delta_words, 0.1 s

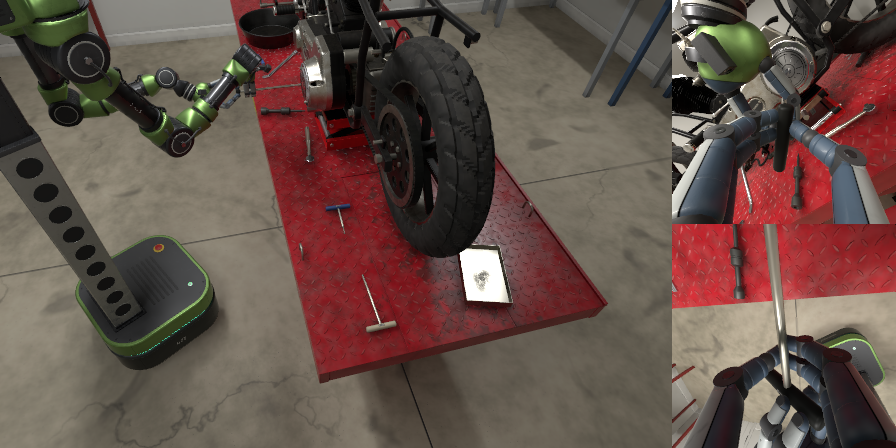R -299 940 1450, -6 97 25, 24 26 -94, 0, tips 0 -4 143, 12 3 145, -12 2 145. L -342 920 1420, 97 0 25, 15 80 -58, 10, tips 0 14 144, 12 -13 146, -12 -14 146. Base. Camera 1906, 2 76 65, 100 -2 0

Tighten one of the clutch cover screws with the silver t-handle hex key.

R right 0 tipaway 0t500509496i500494498m500494497 L right 1 down 2 near 1 tipaway 9 tipleft 2 close 10t500483492i500517493m500514494 B500500500
